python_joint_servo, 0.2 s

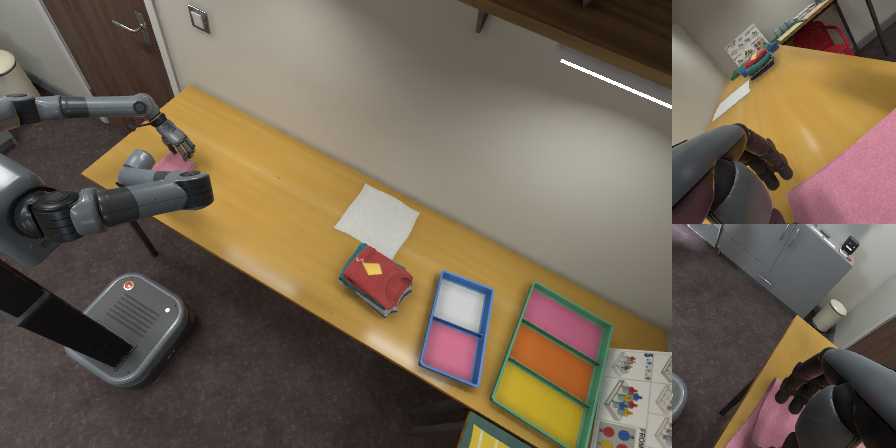R joints 70 53 -104 126 54 -33 10, 372 0 884, 0 -12 -99, 3 99 -12, 44, tips 17 17 124, 26 77 125, 6 77 125, -15 77 121. L joints 51 31 -57 73 95 -55 -56, 591 -6 880, 0 -12 -99, -1 99 -12, 44, tips 16 -17 123, 26 -77 125, 6 -77 125, -15 -77 121. Torso joints 741. Base. Camera -48 -911 2115, 48 16 -86, 48 -87 11
right.servo_j([1.224, 0.929, -1.809, 2.193, 0.947, -0.568, 0.183])
right.gripper.move(0.044)
right.move_thumb(0.017, 0.017, 0.124)
right.move_index(0.026, 0.077, 0.125)
right.move_middle(0.006, 0.077, 0.125)
right.move_ring(-0.015, 0.077, 0.121)
left.servo_j([0.898, 0.534, -1.000, 1.282, 1.657, -0.954, -0.980])
left.gripper.move(0.044)
left.move_thumb(0.016, -0.017, 0.123)
left.move_index(0.026, -0.077, 0.125)
left.move_middle(0.006, -0.077, 0.125)
left.move_ring(-0.015, -0.077, 0.121)
torso.move(0.741)
base.move(0.000, 0.000, 0.000)

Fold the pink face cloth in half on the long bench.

right.servo_j([1.244, 0.995, -1.817, 2.232, 0.990, -0.538, 0.137])
right.move_middle(0.006, 0.076, 0.125)
right.move_ring(-0.015, 0.076, 0.121)
left.servo_j([0.926, 0.533, -1.020, 1.312, 1.619, -0.951, -0.892])
left.move_ring(-0.015, -0.078, 0.121)
